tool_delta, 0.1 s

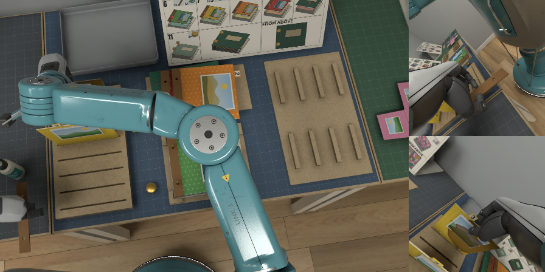R -299 802 361, 2 100 6, -22 -5 97, 0, tips 17 41 124, 21 53 125, 6 53 125. L -388 886 93, 0 100 1, -99 0 -15, 9, tips 17 -30 107, 18 -62 109, 6 -45 64. Base. Camera 979, 0 95 30, 100 0 0

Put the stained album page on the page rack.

R500501504500500500500t506540475i497472483m499485492 L499500501500500500491t500497498i501506497m500500500
